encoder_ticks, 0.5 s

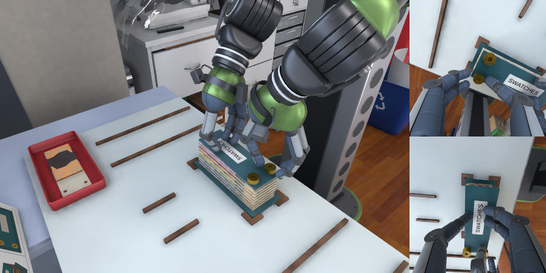R joints -46 15 60 -33 -45 -127, 463 118 100, 0 0 -100, -98 -18 0, 20, tips 0 -19 146, 12 18 147, -12 18 146. L joints 10 -4 82 39 -75 91, 438 222 100, -2 3 -100, 34 -94 -4, 26, tips 0 22 146, 12 -21 146, -12 -21 147. Torso joints 815. Base. Camera 749 465 446, -46 -66 -60, -81 59 -3
1522,2213,2727,1677,1541,608,20,0,-19,146,12,18,147,-12,18,146,2163,2007,2984,2489,1190,3086,26,0,22,146,12,-21,146,-12,-21,147,815,0,0,2048

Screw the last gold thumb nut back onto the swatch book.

1522,2214,2726,1676,1541,609,20,0,-19,146,12,18,147,-12,18,146,2139,1980,3014,2443,1342,3302,27,0,22,146,12,-21,146,-12,-21,146,815,0,0,2048
